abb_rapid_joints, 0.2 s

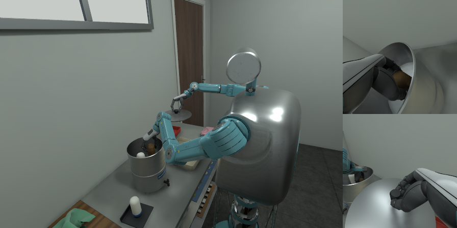R joints 78 49 -69 82 108 -50 9, 570 -178 370, -16 58 -80, 92 37 9, 22, tips 15 27 124, 21 67 125, 4 61 125. L joints 53 0 -41 73 -7 -111 84, 566 129 228, 0 -1 -100, -56 -83 0, 41, tips 14 -18 124, 22 -75 125, 3 -74 125. Torso joints 399. Base. Camera -117 722 851, 58 -71 -41, -79 -60 -9
T_ROB_R: MoveAbsJ [77.9,49.5,-69.1,81.7,108.4,-50.5,9.5], vmax, fine, tool0;
T_ROB_R: g_MoveTo 21.9;
T_ROB_R: Set_thumb [15.3,27.2,124.1];
T_ROB_R: Set_index [20.8,67.3,125.4];
T_ROB_R: Set_middle [4.4,60.9,125.0];
T_ROB_L: MoveAbsJ [52.9,0.0,-41.2,72.9,-7.3,-111.2,83.8], vmax, fine, tool0;
T_ROB_L: g_MoveTo 41.3;
T_ROB_L: Set_thumb [14.0,-18.0,124.2];
T_ROB_L: Set_index [21.6,-74.6,125.3];
T_ROB_L: Set_middle [3.4,-74.0,125.0];
Set_torso [398.8];
Set_base [0.0,0.0,0.0];

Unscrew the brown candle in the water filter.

T_ROB_R: MoveAbsJ [77.9,49.6,-69.0,81.8,108.4,-50.4,9.5], vmax, fine, tool0;
T_ROB_R: g_MoveTo 7.1;
T_ROB_R: Set_thumb [16.4,37.3,121.6];
T_ROB_R: Set_index [21.2,61.8,123.8];
T_ROB_R: Set_middle [4.0,57.9,123.7];
T_ROB_L: MoveAbsJ [55.5,-6.1,-37.0,62.4,-13.2,-115.1,93.7], vmax, fine, tool0;
T_ROB_L: g_MoveTo 42.8;
T_ROB_L: Set_thumb [14.3,-17.1,124.3];
T_ROB_L: Set_index [21.6,-75.5,125.3];
T_ROB_L: Set_middle [3.4,-76.0,125.0];
